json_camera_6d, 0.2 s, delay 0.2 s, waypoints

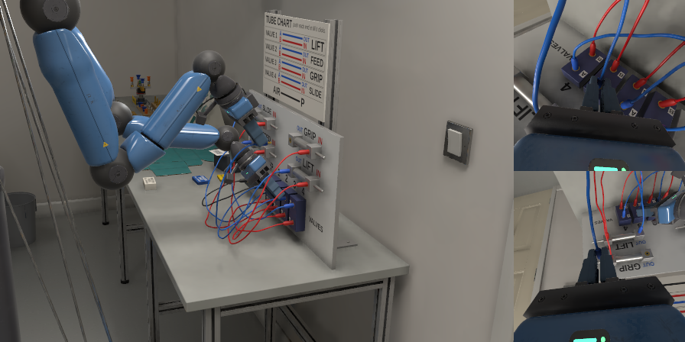R 7 -79 1489, 52 72 45, -35 -30 89, 11. L 61 70 1754, 67 74 1, -30 25 92, 10. Base. Camera 734, 2 -95 -31
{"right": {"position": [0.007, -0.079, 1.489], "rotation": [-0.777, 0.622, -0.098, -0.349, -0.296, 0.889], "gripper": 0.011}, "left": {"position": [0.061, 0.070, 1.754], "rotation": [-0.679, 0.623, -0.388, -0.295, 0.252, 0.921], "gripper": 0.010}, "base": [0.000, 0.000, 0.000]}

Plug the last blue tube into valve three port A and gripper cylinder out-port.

{"right": {"position": [0.010, -0.078, 1.490], "rotation": [-0.778, 0.620, -0.099, -0.349, -0.296, 0.889], "gripper": 0.000}, "left": {"position": [0.064, 0.070, 1.754], "rotation": [-0.663, 0.641, -0.387, -0.294, 0.252, 0.922], "gripper": 0.021}, "base": [0.000, 0.000, 0.000]}
